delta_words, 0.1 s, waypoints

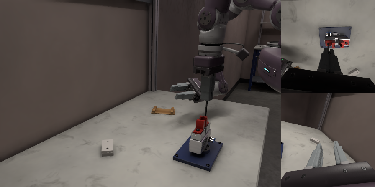R 137 242 818, -89 -4 -46, -37 -51 77, 32. L 201 202 641, 1 100 -1, -69 0 -72, 4. Base. Camera 378, 0 29 96, 100 0 0

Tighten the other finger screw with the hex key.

R right 0 cw 1 tipright 1 L away 1 cw 29 close 4 B500500500
